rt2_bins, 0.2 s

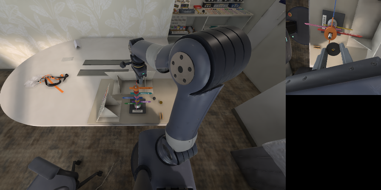R 438 176 354, 0 -1 -100, 89 45 -1, 34. Base. Head 0 56. Camera 12 154 818, 56 0 -83, 0 -100 0

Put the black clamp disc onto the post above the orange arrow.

0 124 135 127 128 128 128 254 128 128 128 128 128
